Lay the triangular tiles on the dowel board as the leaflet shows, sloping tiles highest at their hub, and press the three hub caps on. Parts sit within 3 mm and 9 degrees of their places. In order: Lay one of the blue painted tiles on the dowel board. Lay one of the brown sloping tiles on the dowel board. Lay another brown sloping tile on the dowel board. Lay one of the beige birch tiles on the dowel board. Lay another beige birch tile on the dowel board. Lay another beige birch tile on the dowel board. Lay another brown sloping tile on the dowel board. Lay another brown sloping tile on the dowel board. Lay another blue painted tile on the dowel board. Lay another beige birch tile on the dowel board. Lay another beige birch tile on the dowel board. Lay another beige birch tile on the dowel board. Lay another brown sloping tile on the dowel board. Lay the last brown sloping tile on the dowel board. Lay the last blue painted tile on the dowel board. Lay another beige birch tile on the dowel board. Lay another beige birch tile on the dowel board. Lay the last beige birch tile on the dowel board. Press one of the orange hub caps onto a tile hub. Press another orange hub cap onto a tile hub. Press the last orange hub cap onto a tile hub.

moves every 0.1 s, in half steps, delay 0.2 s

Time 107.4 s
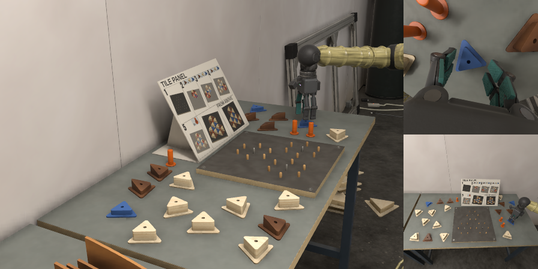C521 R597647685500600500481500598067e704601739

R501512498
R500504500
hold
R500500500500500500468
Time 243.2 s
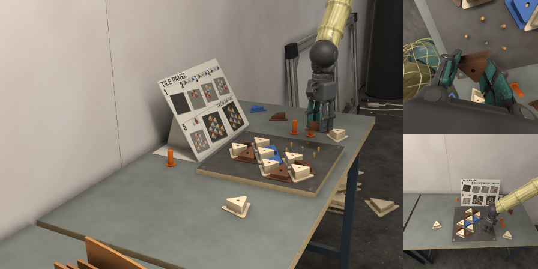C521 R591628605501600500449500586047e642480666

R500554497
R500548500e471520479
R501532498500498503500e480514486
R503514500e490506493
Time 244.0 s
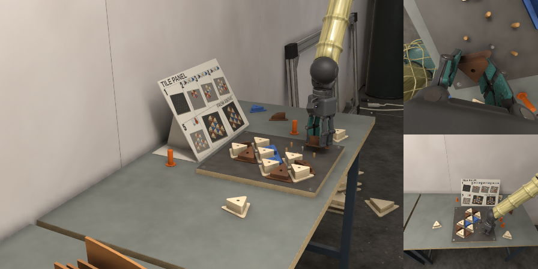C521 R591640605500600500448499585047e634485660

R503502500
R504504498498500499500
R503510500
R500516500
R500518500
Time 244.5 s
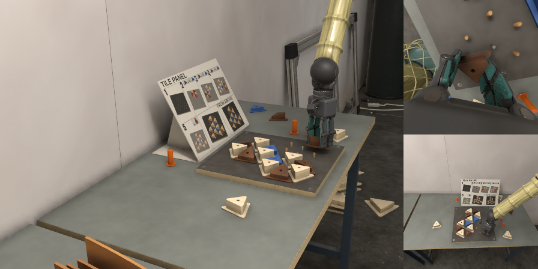C521 R591641605500600500448500585047e634486660

R501516498
R501514498
R500512500
R500508500
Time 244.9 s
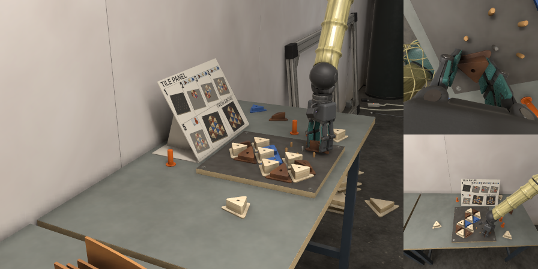C521 R591645605500600500448500585047e631487658

hold
hold
R500502500500500500510
R500502500500500500506
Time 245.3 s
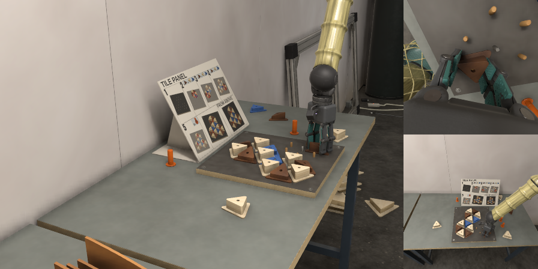C521 R591646605500600500448500585047e631488657

R501500498
hold
hold
hold
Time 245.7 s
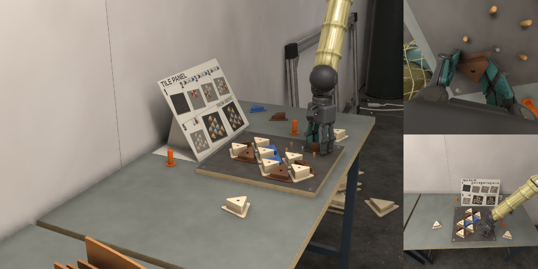C521 R591646605500600500448500585053e630488657

R500476500
R499450504
R496436527500506500500
R492440553500512500513e553482570
R484458577500514500500e551494580
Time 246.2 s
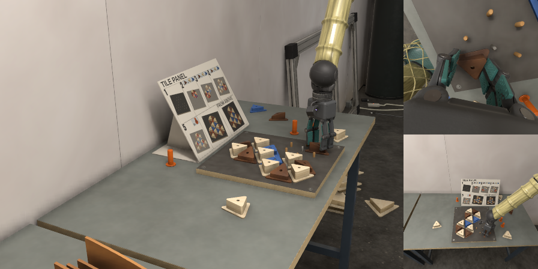C521 R591639606500600500448500586053e637483662

R483480593501514498500e543504575
R481492599501516498500e537510568
R482496598500516500500e534512563
R481498599500516500500e532512559
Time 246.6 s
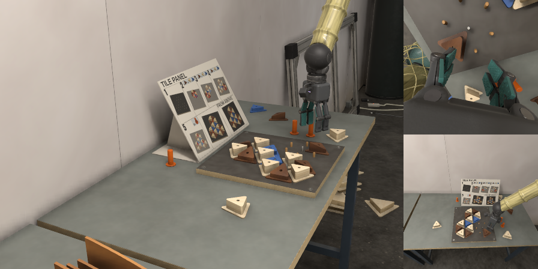C521 R588631624500600500458500591066e647484680

R483502600503514500500e531516554
R481502599503514500500e532518552
R481500599502516501500e531516549
R481498599502516501500e529516545
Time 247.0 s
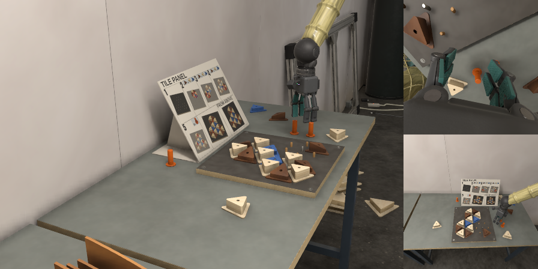C521 R583631649501600499470501595066e655488693

R484500599503516500500e528518544
R483502600503516500500
R480500601502514501500
R481500599502514501500e523524536
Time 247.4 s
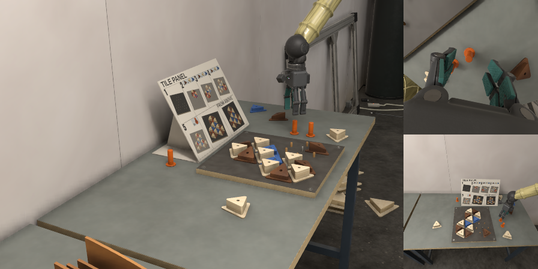C521 R579631671500600499482501598066e662492704

R482502598503516500500e519526536
R482508598501516498500
R482516595500516500500
R485530583502514501500
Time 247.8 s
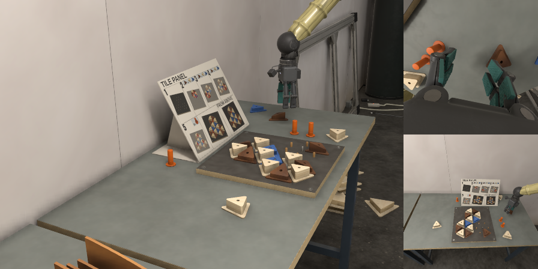C521 R576631691500600499492501600066e666498713

R488540565503512500500e488534516
R492540539503508500500
R497534515
R500518503
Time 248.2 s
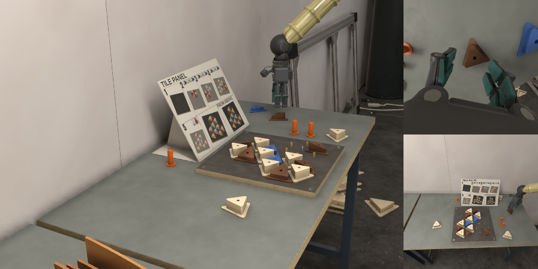C521 R573638708501600499503501600066e665506717

R501504498
hold
hold
hold
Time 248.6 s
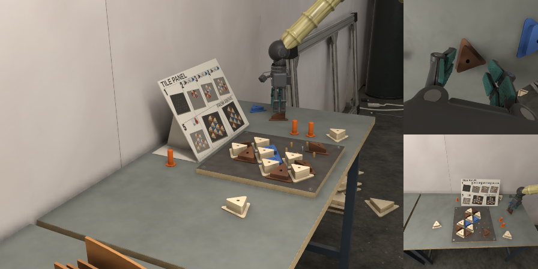C521 R573642709501600500503500600066e664507717

hold
R501498496
R501496496
hold
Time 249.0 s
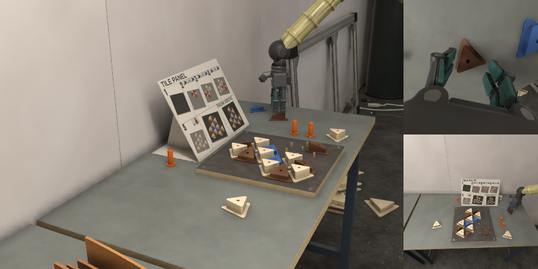C521 R573642709501600500503500600066e663507717

hold
hold
R500516500
R498530499
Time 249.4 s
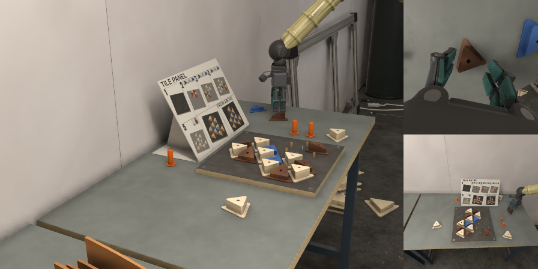C521 R573642708501600500503500600066e663506717

R498534499
R500528500e492516504
R501518498
R501510498
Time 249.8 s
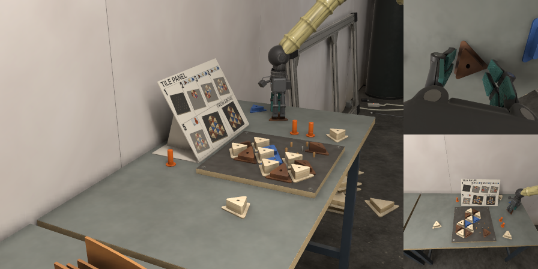C521 R572649709501600500503500600066e660510717

hold
hold
R501498498499500502468
hold
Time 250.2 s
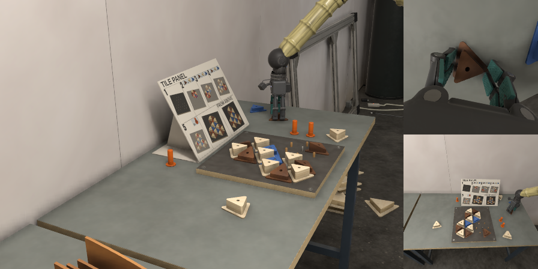C521 R572650708501600500503500600066e660511717

hold
hold
hold
hold
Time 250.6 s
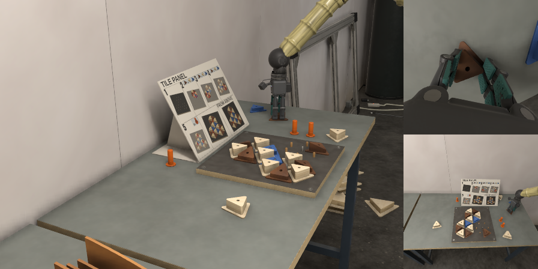C521 R572650708500600499503501600047e660511717

R501476498500502500500
R500450493501506498500
R500426476501508498500e520456485
R500418456500510500500e521448478
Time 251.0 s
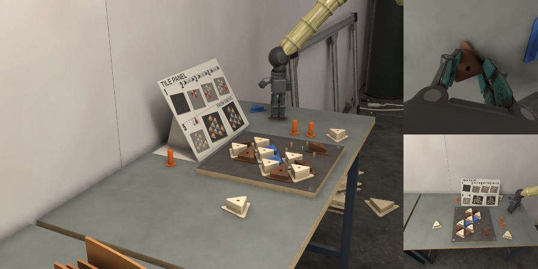C521 R572643708500600500506500600046e662508716

R500430434500514500500e507446466
R499450416501514498500e491450454
R497472404501512498500e478458448
R497486400500514500500e471464445
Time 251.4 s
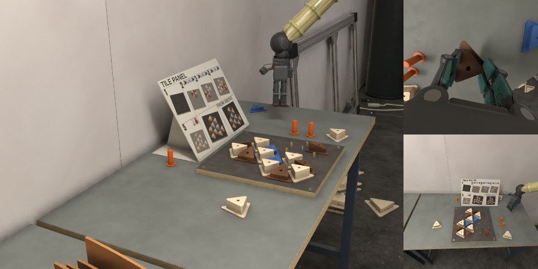C521 R572630695500600500514500599046e663496709

R499494398498514499500
R500496400498512499500
R500498400499512502500e464476440
R499498398499514502500e467478440
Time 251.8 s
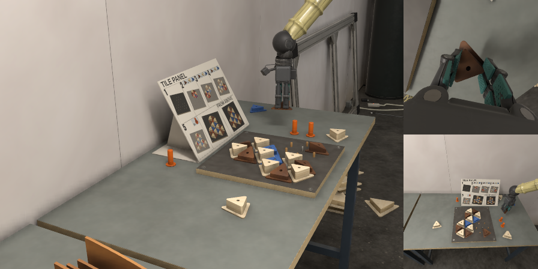C521 R572629673501600500524500597046e655488695

R499500398498514499500e464480433
R499500398498512499500e465480431
R499498398500512500500e467482430
R500500400500514500500
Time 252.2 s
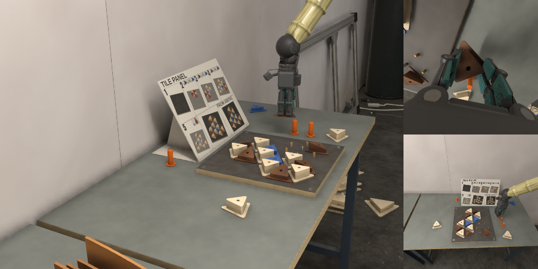C521 R571629647500600500535500594046e647483680

R500508400497514500500
R498516403497512500500
R499530418500512500500e460508432
R499540436500510500500
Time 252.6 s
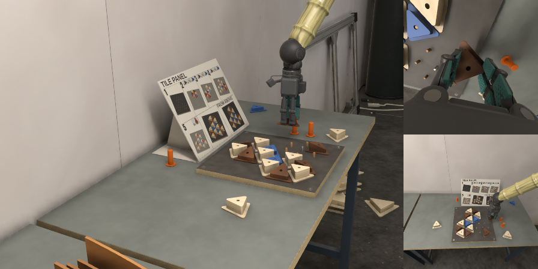C521 R571631628500600500543500590046e639481662

R499542463499506502500
R499534484
R501518496
R501504498500500500500
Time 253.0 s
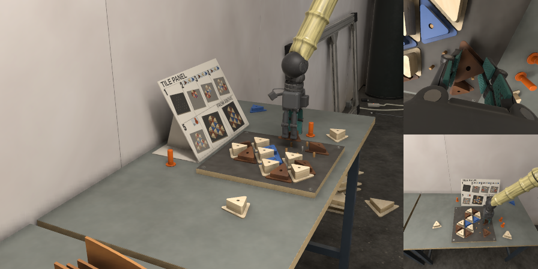C521 R571640619500600500548500588046e632484652

hold
hold
hold
hold
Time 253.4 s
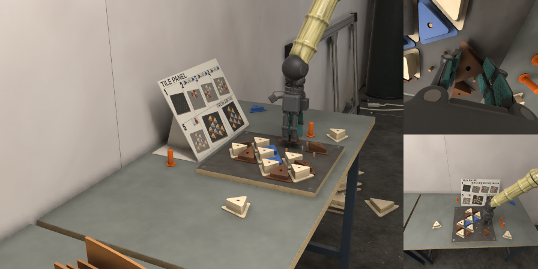C521 R571640618500600500548500588046e632484652

R500500503
hold
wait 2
R501500498500498500500
R502504497
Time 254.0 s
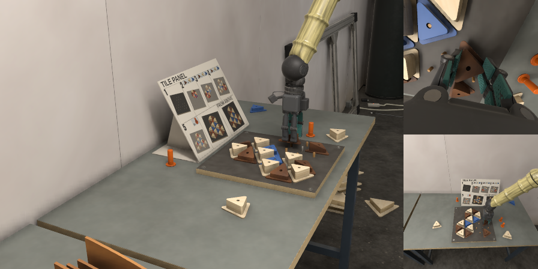C521 R571640619500600500548500588046e632484652

R501510498500498500500
R501514498
R498516499
R500516500
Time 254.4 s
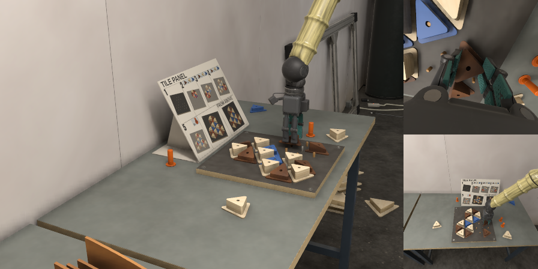C521 R571643618500600500547500588046e630486651

R501516498
R501514498
hold
hold
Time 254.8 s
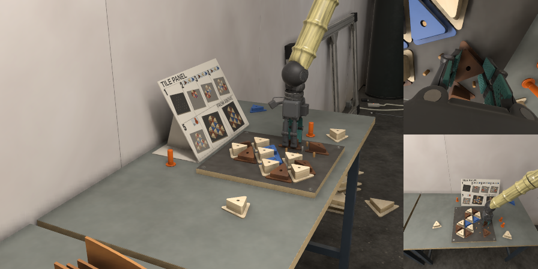C521 R571646618500600500547500588046e628488650

hold
hold
R500500500500500500510
R500500500500500500508
hold
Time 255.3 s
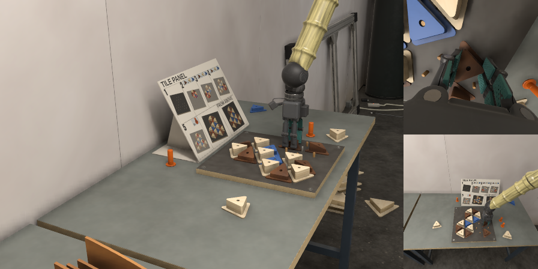C521 R571646618500600500547500588046e628488650

hold
hold
hold
R500476500
R499450504
